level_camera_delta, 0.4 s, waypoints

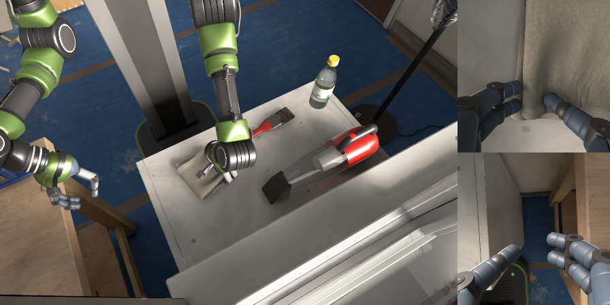R -405 682 234, 15 95 -27, -87 0 -49, 30, tips 0 -24 146, 12 23 147, -12 23 147. L -59 819 353, 0 100 0, -69 0 73, 24, tips 0 20 145, 12 -21 146, -12 -21 146. Camera 1633, -4 89 46, 100 5 0

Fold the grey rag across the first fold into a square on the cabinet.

R500500500500500500499t500500500i500500500m500500500 L496498505493500494487t500492500i500506500m500506500
